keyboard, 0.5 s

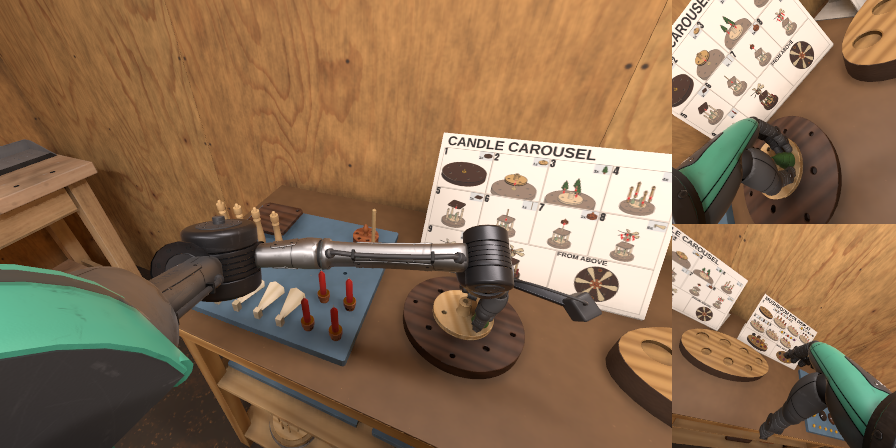R 540 177 -57, 15 97 20, 57 -25 78, 96, tips 15 -12 123, 21 106 124, 4 106 125, -13 107 122, -28 104 102. L 228 451 334, -6 100 -3, -62 -6 -78, 20, tips 14 -30 124, 24 -64 125, 6 -66 125, -10 -43 56, -22 -42 51. Base. Head 36 32. Camera 509, -3 58 81, 100 5 0

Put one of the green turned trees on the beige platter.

L> z8 thumb -1 12 1 index 0 -10 1 middle 0 -9 1
